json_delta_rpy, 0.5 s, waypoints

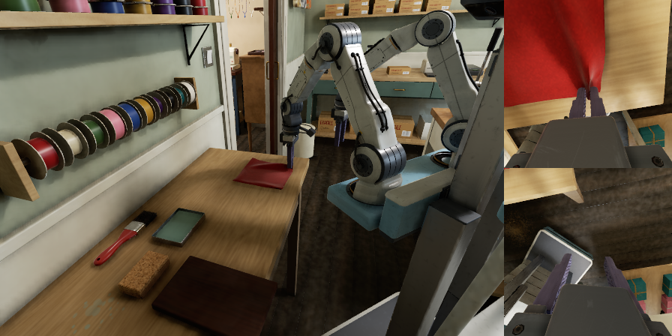R 629 -12 93, 0 0 -100, 49 -87 0, 50. L 659 207 27, 0 0 -100, 63 -78 0, 6. Camera -152 741 537, 80 -36 -48, -43 -90 -4

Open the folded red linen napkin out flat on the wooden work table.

{"right": {"position": {"x": 0.0, "y": 0.3, "z": 0.2}}, "left": {"position": {"x": -2.4, "y": 1.3, "z": 8.7}, "grip": 0.01}}
